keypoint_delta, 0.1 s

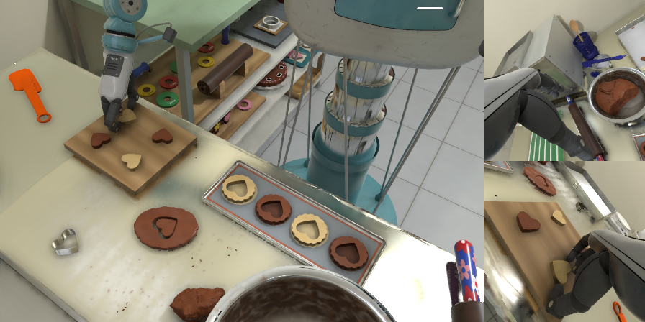R -217 626 655, 0 100 -2, -26 -2 -97, 29, tips 15 17 107, 16 78 108, 6 44 74. L 224 233 295, 0 100 0, 21 0 98, 96, tips 15 12 123, 21 -106 124, 4 -106 125. Base. Camera 640, 2 75 66, 100 -3 0

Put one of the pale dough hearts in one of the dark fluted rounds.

R500500500499499496501499505t500501499i500497500m500500500 L500500500
